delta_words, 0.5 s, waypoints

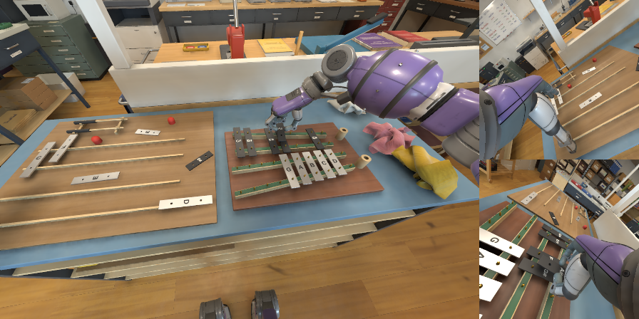R 133 355 397, -1 100 1, -100 -1 0, 10, tips 18 29 107, 18 64 108, 7 44 63, -10 43 56. L -475 149 115, 0 100 0, 14 0 -99, 96, tips 15 12 123, 21 -106 124, 4 -106 125, -13 -107 122. Base. Head -8 52. Camera 411, 0 79 62, 100 0 0

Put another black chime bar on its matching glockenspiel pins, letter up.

R right 44 down 6 near 22 ccw 9 close 10t500507497i501492497m500500500r500500500 L left 1 down 1 tipaway 0 B500500500
